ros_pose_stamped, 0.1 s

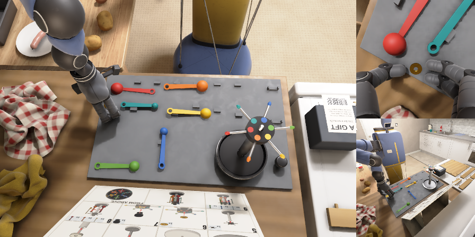R 759 -280 861, 0 0 -100, 79 62 0, 37, tips 0 -31 159, 15 29 160, -15 29 160. Base. Camera 1040 48 1555, -37 -12 -92, -21 98 -5
pose: {position: {x: 0.7588, y: -0.2796, z: 0.8612}, orientation: {x: 0.439, y: 0.899, z: 0.000, w: 0.001}}
gripper: {position: 0.0373}
thumb: {thumb_x: 0.0000, thumb_y: -0.0308, thumb_z: 0.1586}
index: {index_x: 0.0152, index_y: 0.0290, index_z: 0.1597}
middle: {middle_x: -0.0152, middle_y: 0.0290, middle_z: 0.1597}
base: {forward: 0.0000, left: 0.0000, turn_left: 0.000}

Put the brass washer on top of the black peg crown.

pose: {position: {x: 0.7585, y: -0.2798, z: 0.8594}, orientation: {x: 0.438, y: 0.899, z: -0.001, w: 0.001}}
gripper: {position: 0.0318}
thumb: {thumb_x: 0.0000, thumb_y: -0.0268, thumb_z: 0.1586}
index: {index_x: 0.0152, index_y: 0.0240, index_z: 0.1597}
middle: {middle_x: -0.0152, middle_y: 0.0240, middle_z: 0.1597}
base: {forward: -0.0001, left: -0.0001, turn_left: 0.000}
